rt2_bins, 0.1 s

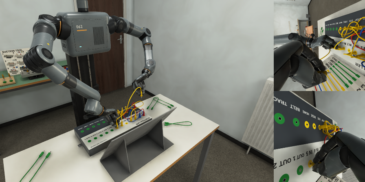R 382 -14 85, 47 30 -83, -57 82 -3, 1, tips 17 35 124, 24 50 124, 6 55 125, -14 42 57. L 387 186 246, 67 -32 -67, 43 90 0, 5, tips 16 -33 124, 24 -53 125, 6 -55 125, -13 -42 57. Base. Camera 1104 -448 763, -68 57 -46, 63 77 2

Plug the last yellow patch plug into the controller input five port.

0 128 128 127 128 128 128 255 128 128 128 128 128 128 128 128 128 128 128 128 128 128 128 128 128 128 255 128 128 128 128 128 128 128 128 128 128 128 128 128 128 128
